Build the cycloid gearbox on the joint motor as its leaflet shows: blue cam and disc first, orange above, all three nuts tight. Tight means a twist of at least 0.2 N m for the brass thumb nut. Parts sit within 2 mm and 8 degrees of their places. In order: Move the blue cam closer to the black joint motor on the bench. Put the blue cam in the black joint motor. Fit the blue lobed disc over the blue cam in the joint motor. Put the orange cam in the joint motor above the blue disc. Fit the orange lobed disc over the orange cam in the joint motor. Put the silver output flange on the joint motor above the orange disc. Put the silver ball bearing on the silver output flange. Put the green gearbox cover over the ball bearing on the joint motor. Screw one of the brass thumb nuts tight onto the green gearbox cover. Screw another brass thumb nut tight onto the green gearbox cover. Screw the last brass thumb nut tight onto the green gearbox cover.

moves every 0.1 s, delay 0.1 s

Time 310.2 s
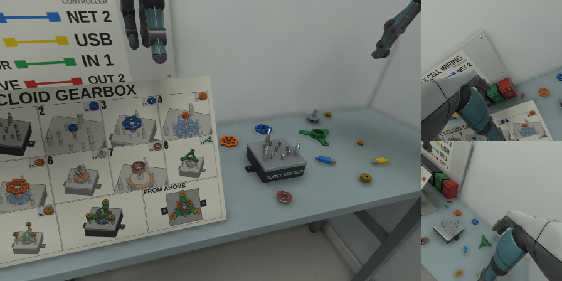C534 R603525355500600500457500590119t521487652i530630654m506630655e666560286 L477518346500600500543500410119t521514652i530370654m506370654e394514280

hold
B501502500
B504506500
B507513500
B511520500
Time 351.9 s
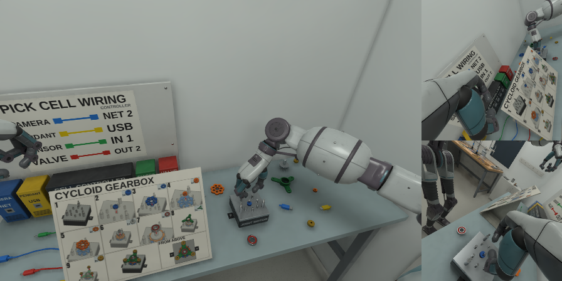C534 R538649382500600500412500452009t524537633i526579636m509554593e636597318 L391585339500600500459500409008t524462633i526421636m509446593e340541210

hold
hold
R501488501500502500500t500496500i500504500
R502478506500505500500t500492500i499508500
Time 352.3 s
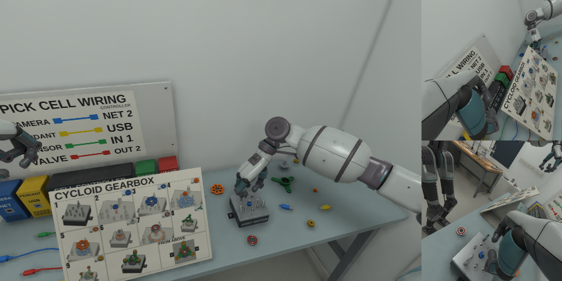C534 R538647382500600499412500453009t524537633i526579636m509554593e636596318 L391585339500600500459500409008t524462633i526421636m509446593e340541210

R506481526500510500500t500489500i499510500
R510497546500513500500t500489502i498511501
R513513558500515500500t497489507i498511506
R515523559500515500500t498490511i498507509e482509513
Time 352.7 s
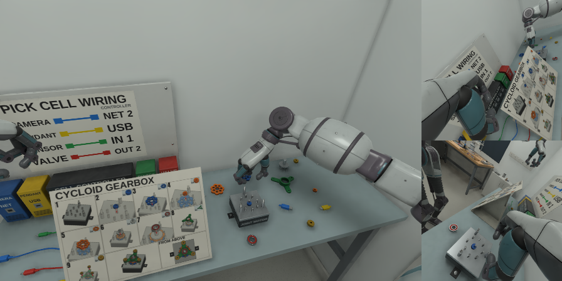C534 R542644397500600499405499468029t524524636i524593638m509554593e632597322 L391585339500600500459500409008t524462633i526421636m509446593e340541211

R515531558501515500500
R515532555502515500500t497497505i499503505
R512527548502514499500t498500501
R510520539501512499500
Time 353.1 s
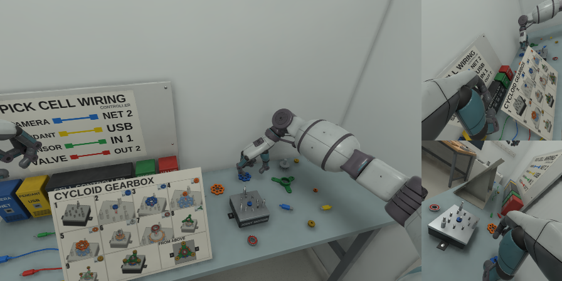C534 R548656419499600499401499488039t520517645i522599646m509554593e623601328 L391584339500600500459500409008t524462633i526421636m509446593e340541210

R507514530502509499500t502500500
R506512523502506499500
R505509515502504499500
R503506510501503500500
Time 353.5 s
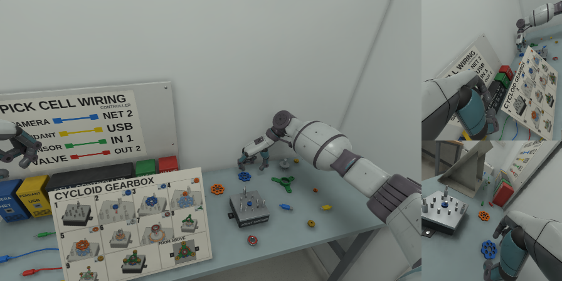C534 R551661429500600499400500498039t522517645i522599646m509554593e617603331 L391584339500600500459500409008t524462633i526421636m509446593e340541210

R502503505t500499500
R500501502
hold
R500500500
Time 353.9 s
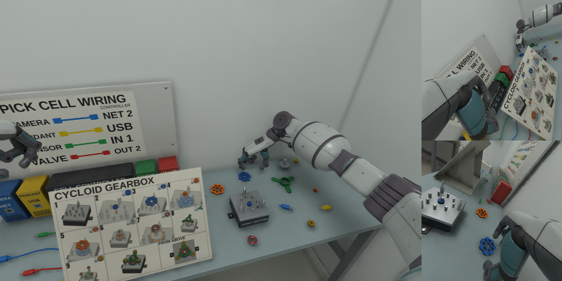C534 R551661430499600500400499499040t522517645i522599646m509554593e616603331 L391584339500600500459500409008t524462633i526421636m509446593e340541210

R499501500
R494505502502500500500
R488511503504500500500
R485517502506499500500
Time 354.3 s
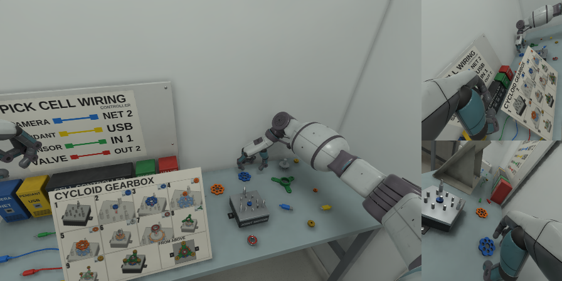C534 R548664431500600502400500499040t522517645i522599646m509554593e615605331 L391584339500600500459500409008t524462633i526421636m509446593e340541210

R485519502506499500500
R489517501
R494514501502500500500
R498510501
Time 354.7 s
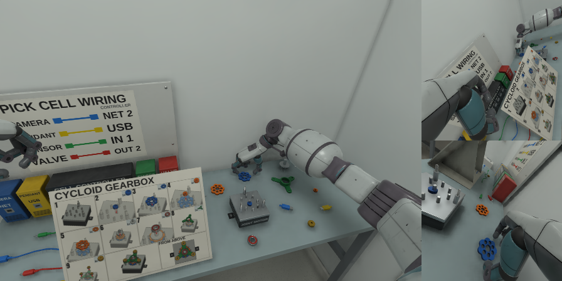C534 R544670432500600508400500498040t522517645i522599646m509554593e613608330 L391584339500600500459500409008t524462633i526421636m509446593e340541210

R499508500501500500500
R500505499
R500503499
hold
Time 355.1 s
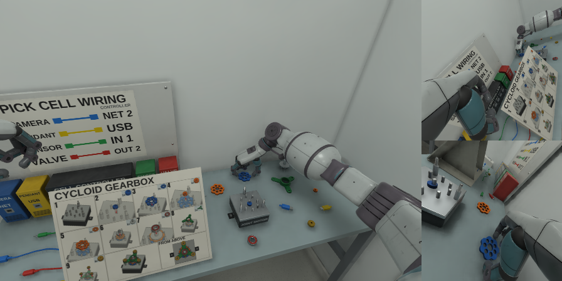C534 R544673432500600509400500498040t522517645i522599646m509554593e613609330 L391584339500600500459500409008t524462633i526421636m509446593e340541210

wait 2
R500503500t501504494i501497494
R500505500t502505492i502495492
R500506501t502505492i502495492
R500505501t501504493i501496494
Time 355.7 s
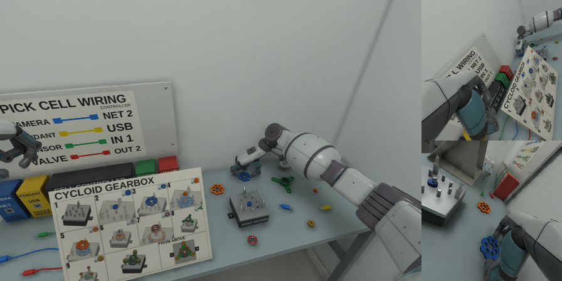C534 R544674432500600509400500498033t523521639i524595640m509554593e612610330 L391584339500600500459500409008t524462633i526421636m509446593e340541210

Rt500502500i500498500
Rt500503502i500497501m500500497
Rt500502503m500499496
R499502500
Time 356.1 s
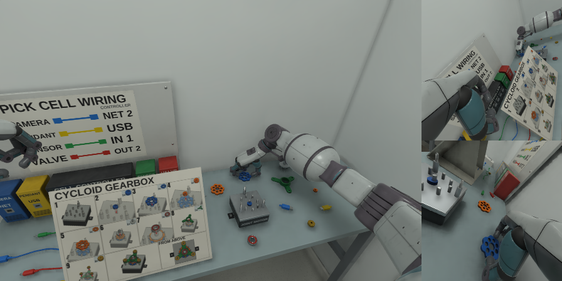C534 R544674432500600509400500498030t524523637i524594639m509554591e612610330 L391584339500600500459500409008t524462633i526421636m509446593e340541210

Rm500500496
hold
Rm500501497
hold
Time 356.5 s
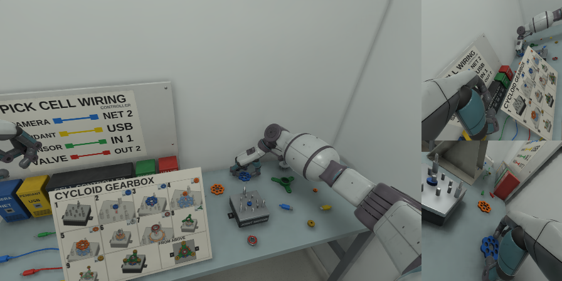C534 R544674432500600509400500498030t523523637i524593639m509554586e612610330 L391584339500600500459500409008t524462633i526421636m509446593e340541210

R500501500
R500493500
R500483500500501500500e508491501
R500467501500507500500t500503499i500497499m500500499
R500456497500513500500m500501498
